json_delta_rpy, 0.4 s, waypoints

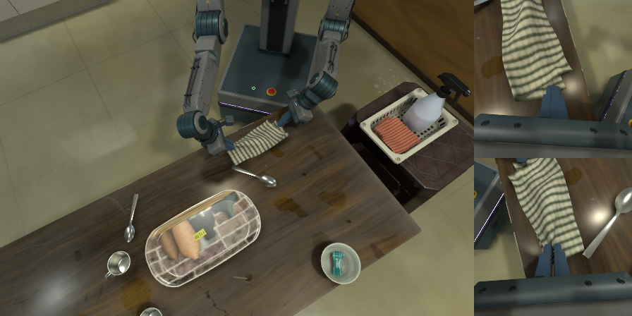R 667 -8 539, -26 41 -87, 85 53 0, 4. L 516 139 514, 27 -50 -82, -88 -47 -1, 0. Camera 1104 171 1418, -41 -15 -90, -28 96 -3

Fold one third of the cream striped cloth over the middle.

{"right": {"position": {"x": 1.7, "y": -3.8, "z": 2.7}, "rotation": {"roll": -0.2, "pitch": -0.2, "yaw": -0.1}, "grip": 0.06}, "left": {"position": {"x": -1.1, "y": 0.4, "z": -7.1}, "rotation": {"roll": 0.4, "pitch": 0.6, "yaw": 0.1}}}
